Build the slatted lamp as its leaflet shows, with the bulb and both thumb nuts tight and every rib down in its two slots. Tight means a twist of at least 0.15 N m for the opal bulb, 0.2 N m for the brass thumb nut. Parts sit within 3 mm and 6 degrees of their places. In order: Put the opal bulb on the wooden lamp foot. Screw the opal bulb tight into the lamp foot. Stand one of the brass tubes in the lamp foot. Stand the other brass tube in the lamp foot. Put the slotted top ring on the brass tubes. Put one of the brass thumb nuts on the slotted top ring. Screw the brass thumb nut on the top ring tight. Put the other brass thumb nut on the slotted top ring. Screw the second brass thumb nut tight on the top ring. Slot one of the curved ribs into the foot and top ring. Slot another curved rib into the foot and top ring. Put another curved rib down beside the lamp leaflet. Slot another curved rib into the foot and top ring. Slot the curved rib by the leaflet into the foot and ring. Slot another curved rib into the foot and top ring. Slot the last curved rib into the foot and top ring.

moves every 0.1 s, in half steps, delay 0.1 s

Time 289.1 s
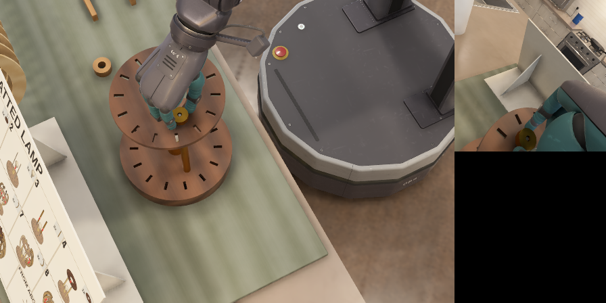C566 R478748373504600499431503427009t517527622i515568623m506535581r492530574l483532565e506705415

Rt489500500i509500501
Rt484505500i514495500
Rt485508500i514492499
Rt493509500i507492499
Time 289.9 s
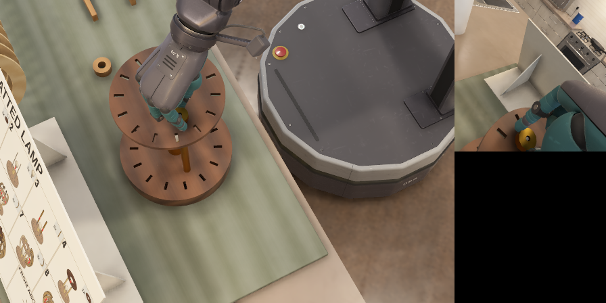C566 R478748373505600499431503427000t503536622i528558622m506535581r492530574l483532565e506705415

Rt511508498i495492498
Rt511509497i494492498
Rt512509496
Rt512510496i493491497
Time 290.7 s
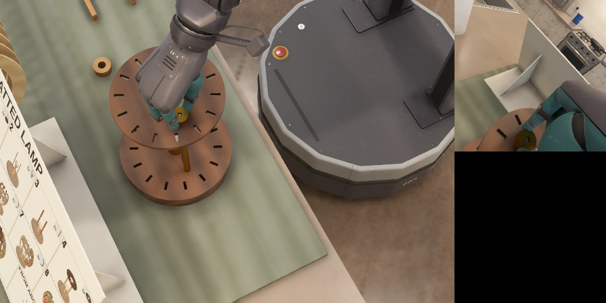C566 R478748373504600499431502427004t515531622i517565623m506535581r492530574l483532565e506705415

Rt503497500i498503500
Rt502495499i499505500
Rt499496499i501504500
Rt492498500i507501501
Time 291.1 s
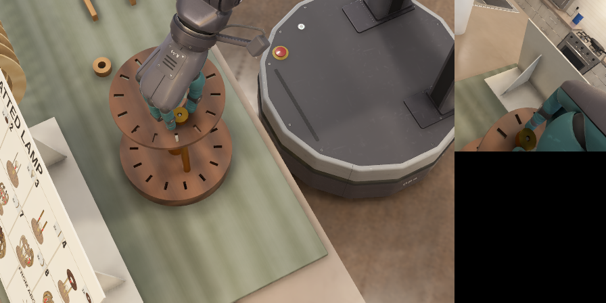C566 R478748373505600499431503427010t517527621i515570623m506535581r492530574l483532565e506705415

Rt485503500i513497500
Rt484507500i515493499
Rt489509500i509492499
Rt499510500i502491499
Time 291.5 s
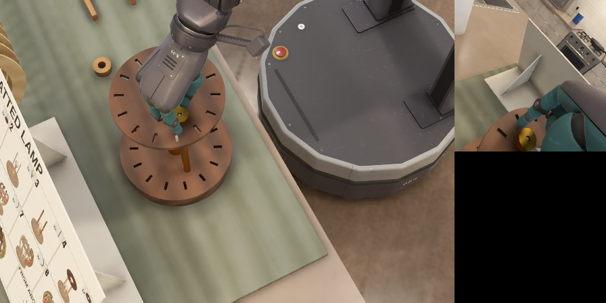C566 R478748373505600499431503427001t499533622i531563623m506535581r492530574l483532565e506705415

Rt507512499i495488498
Rt511513498i493487497
Rt511509499i494491498
Rt511508498
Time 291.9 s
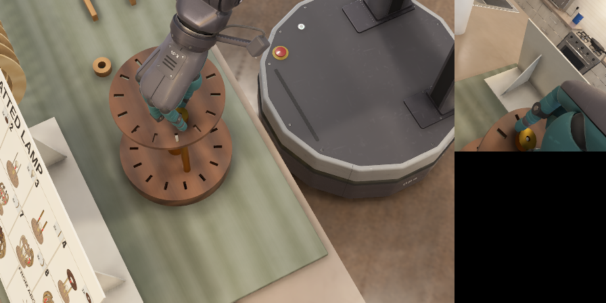C566 R478748373505600499431503427000t502535622i528558622m506535581r492530574l483532565e506705415

Rt512509497i495492498
Rt512509497i494492498
Rt513510496i493492497
Rt514510496i493491497
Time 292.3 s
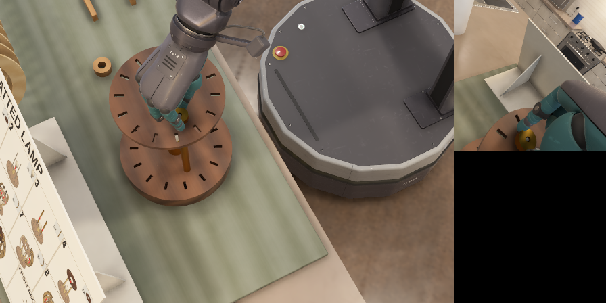C566 R478748373505600499431503427001t507532622i523563623m506535581r492530574l483532565e506705415

Rt513512495i494490497
Rt512513495i496488497
hold
Rt504498500i498502500
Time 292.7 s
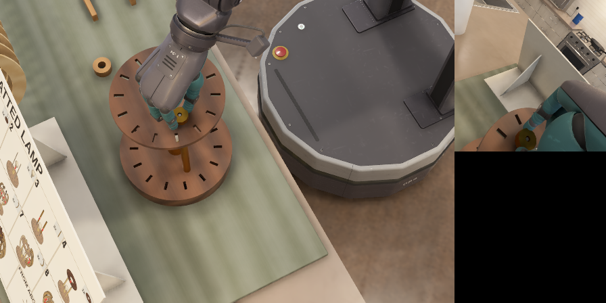C566 R478748373504600499431502427004t515531622i516565623m506535581r492530574l483532565e506705415

Rt501495499i498505500
R498502502
Rt495497500i504503501
Rt488501500i511499500
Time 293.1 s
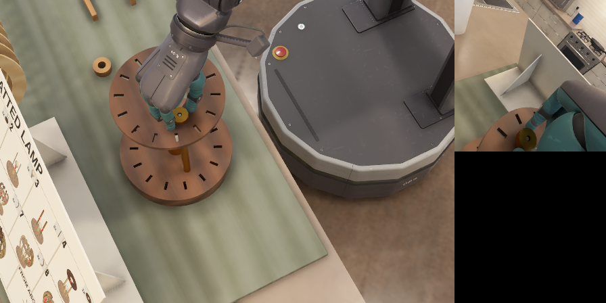C566 R478748373505600499431503427011t516526622i516570623m506535581r492530574l483532565e506705415

Rt484505500i516495499
Rt486508500i513493499
Rt495509500i505492499
Rt504512499i496489498
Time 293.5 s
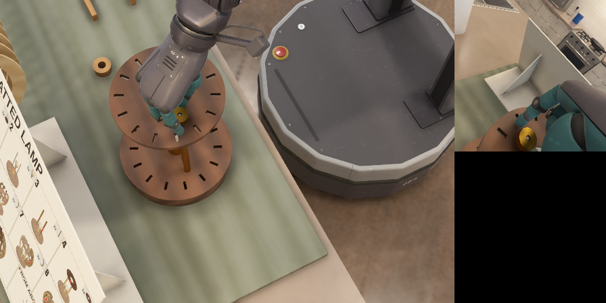C566 R478748373505600499431503427001t499533622i532563623m506535581r492530574l483532565e506705415

Rt510514498i492486497
Rt512509499i494490498
hold
Rt511508498i495492498
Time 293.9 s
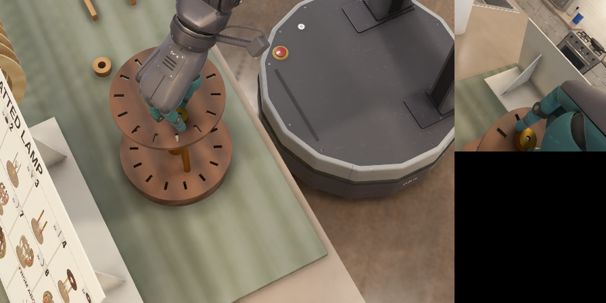C566 R478748373504600499431503427000t503535622i528559622m506535581r492530574l483532565e506705415

Rt512509497i494492498
Rt513509496i494492497
Rt514510496i494491497
Rt513511495i494489497
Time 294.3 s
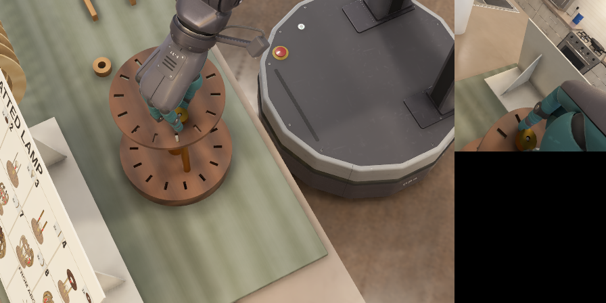C566 R478748373505600499431503427002t509532622i522564623m506535581r492530574l483532565e506705415

Rt512512495i494488497
hold
Rt504499500i497501500
Rt503497499i499504500
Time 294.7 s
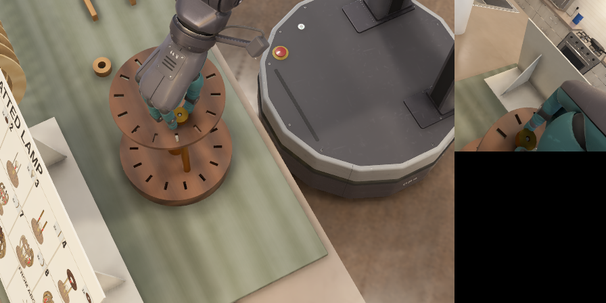C566 R478748373504600499431503427006t516529622i515566623m506535581r492530574l483532565e506705415

Rt502496500i499506501
Rt498496500i502504501
Rt490499500i508501501
Rt484504500i513496500
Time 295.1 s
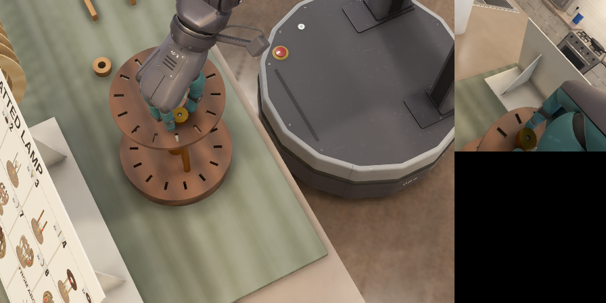C566 R478748373505600499431503427012t514526622i518570623m506535581r492530574l483532565e506705415

Rt484508500i514492499
Rt491509500i508492499
Rt501511499i501490498
Rt509513498i495488497
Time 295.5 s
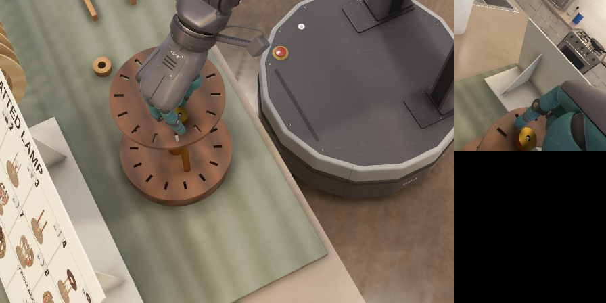C566 R478748373505600499431503427000t499534622i531561622m506535581r492530574l483532565e506705415

Rt511513497i493487496
Rt511508499i494491498
Rt511508498i494492498
Rt512508498i494492498
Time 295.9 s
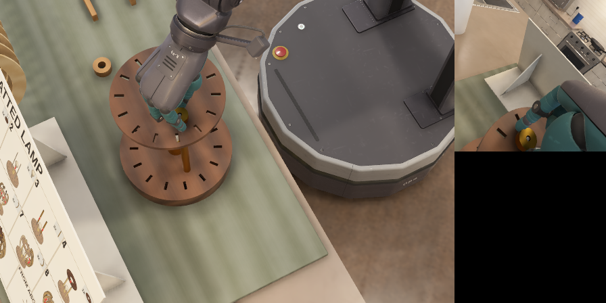C566 R478748373505600499431503427000t503535622i527560622m506535581r492530574l483532565e506705415

Rt512509496i494491497
Rt513510496i494491497
Rt514511496i494490497
Rt513512495i494489497
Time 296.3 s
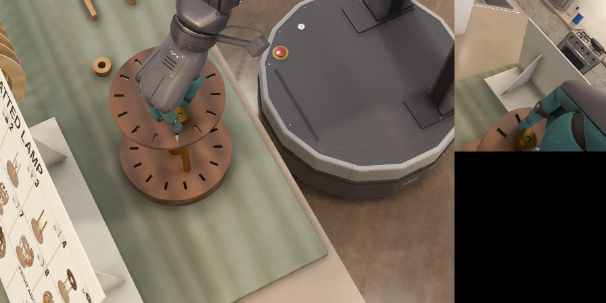C566 R478748373505600499431503427002t509532622i522564623m506535581r492530574l483532565e506705415

hold
Rt509514495
Rt503497500i498502500
Rt501495499i498505500
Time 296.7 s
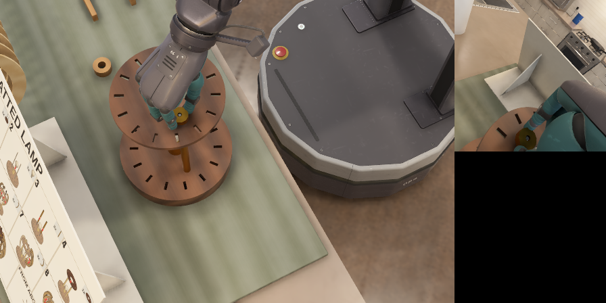C566 R478748373504600499431503427006t517530622i516567623m506535581r492530574l483532565e506705415

Rt499495499i499505500
Rt493497500i505502501
Rt487502500i512498500
Rt484506501i515494500
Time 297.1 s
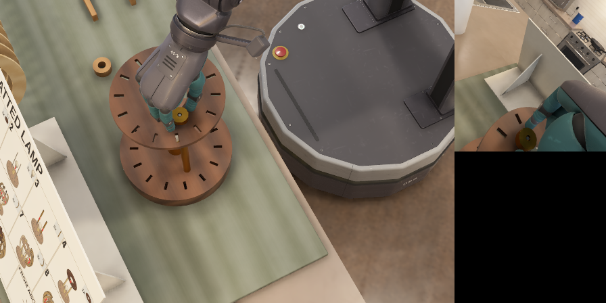C566 R478748373505600499431503427011t510526622i521570623m506535581r492530574l483532565e506705415

Rt488509500i511492499
Rt497510500i504491499
Rt506512499i496488498
Rt511513498i493486497
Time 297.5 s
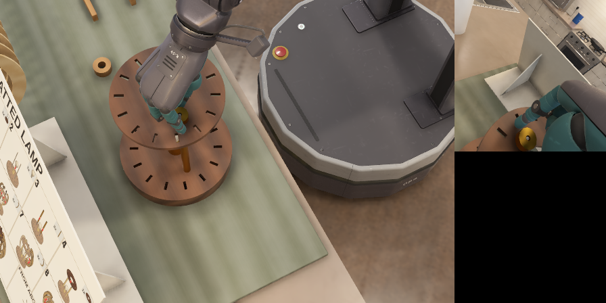C566 R478748373505600499431503427000t501535622i530559622m506535581r492530574l483532565e506705415

Rt511509499i494491498
Rt511509498
Rt511509497i494492498
Rt512509497i494492498
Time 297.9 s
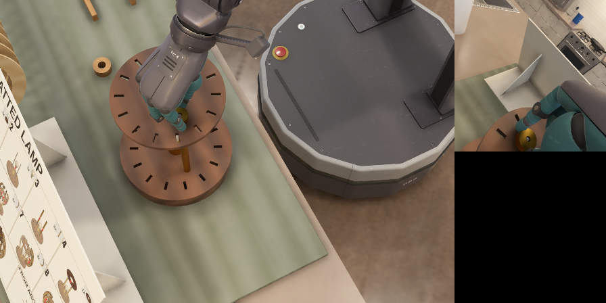C566 R478748373505600499431503427000t503535622i527559622m506535581r492530574l483532565e506705415

Rt513509496i493492497
Rt514510496i494491497
Rt513512495i494489497
Rt511513495i495488497
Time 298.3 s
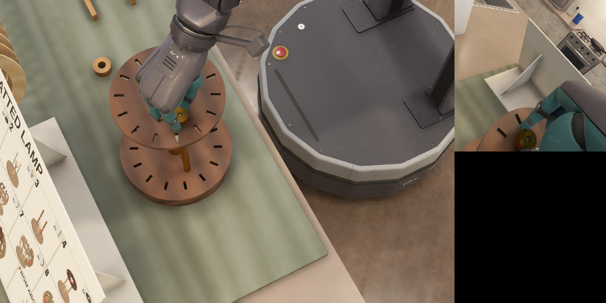C566 R478748373504600499431503427003t510531622i520564623m506535581r492530574l483532565e506705415

Rt509514495
Rt504499500i498502500
Rt503496499i499505500
Rt501495499i499505500
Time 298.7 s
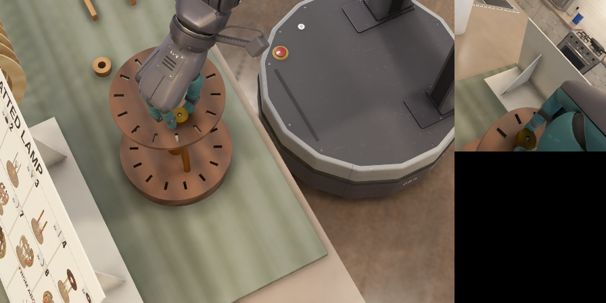C566 R478748373505600499431503427008t517528622i515568623m506535581r492530574l483532565e506705415

Rt496496500i503503501
Rt489500500i510500501
Rt484505500i515496500
Rt485508500i514492499
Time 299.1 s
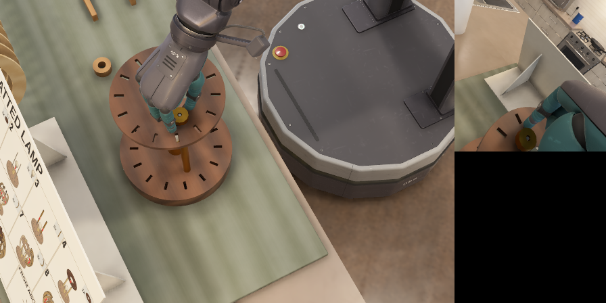C566 R478748373505600499431503427008t504528622i527567623m506535581r492530574l483532565e506705415

Rt493509500i506491499
Rt503511499i498489498
Rt510513498i493487497
Rt512510499
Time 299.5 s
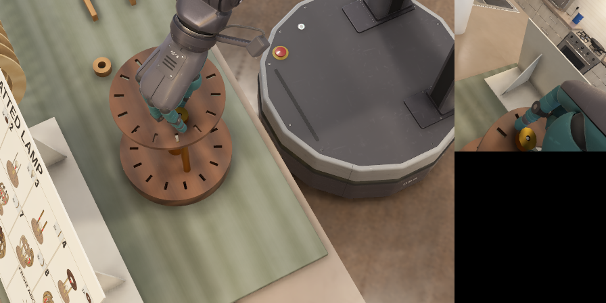C566 R478748373505600499431503427000t501536622i529559622m506535581r492530574l483532565e506705415

Ri495491498
Rt511508498i495492498
Rt512509497i494492498
Rt512509496i493492497
Rt513510496i493491497
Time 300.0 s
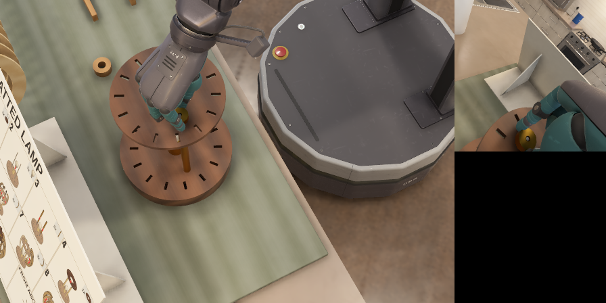C566 R478748373505600499431503427000t505533622i525561623m506535581r492530574l483532565e506705415

Rt513511496i493490497
Rt513512495i495488497
Ri497487497
Rt505499500i497501500
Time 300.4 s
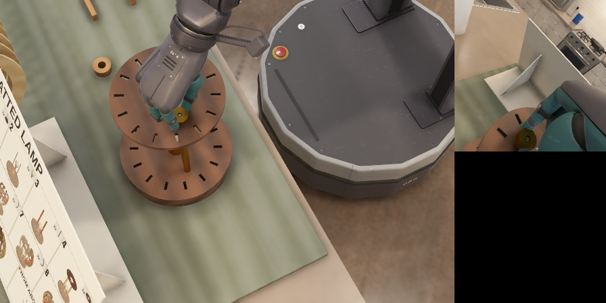C566 R478748373504600499431503427004t514531622i517565623m506535581r492530574l483532565e506705415

Rt502497499i498503500
Rt502495499i499505500
Rt499496499i501504500
Rt492498500i507502501
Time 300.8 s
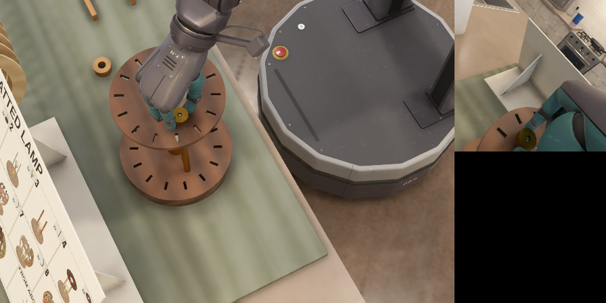C566 R478748373505600499431503427011t517526621i515569623m506535581r492530574l483532565e506705415

Rt485503500i513497500
Rt484507500i515493499
Rt490509500i510492499
Rt499510500i502491499
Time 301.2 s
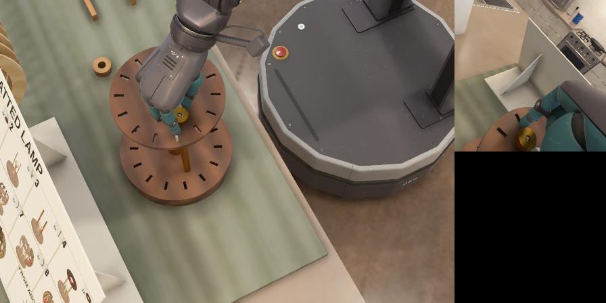C566 R478748373505600499431503427005t501530622i530565623m506535581r492530574l483532565e506705415

Rt507513499i495488498
Rt510513498i492486497
Rt511509499i494491498
Rt511508498
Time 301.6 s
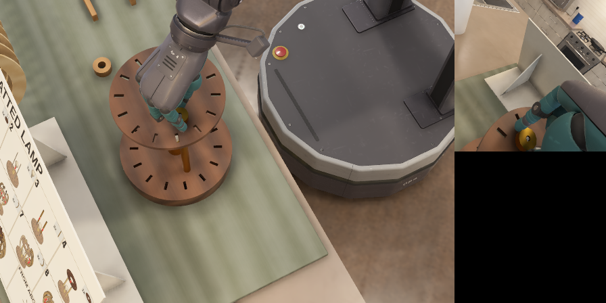C566 R478748373505600499431503427000t502535622i528558622m506535581r492530574l483532565e506705415

Rt512509498i495492498
Rt513509497i494492498
R498500502t513509496i493492497
Rt514510495i493491497
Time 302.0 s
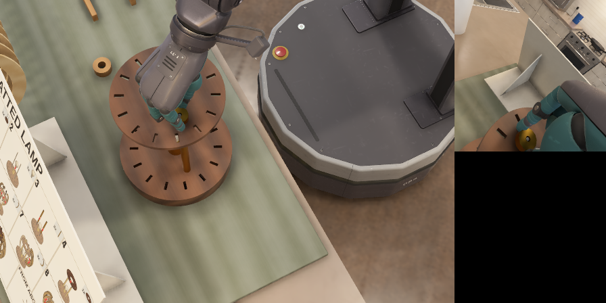C566 R478748373505600499431503427000t504534622i525561623m506535581r492530574l483532565e506705415

Rt513512495i494489497
Rt511513495
Rt509514495i498487497
Rt504498500i498502500
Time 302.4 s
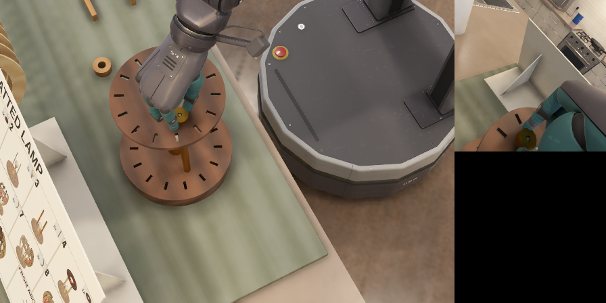C566 R478748373504600499431502427004t514531622i517565623m506535581r492530574l483532565e506705415

Rt503495499i498505500
Rt501495500
Rt495497500i504503501
Rt488501500i511499500
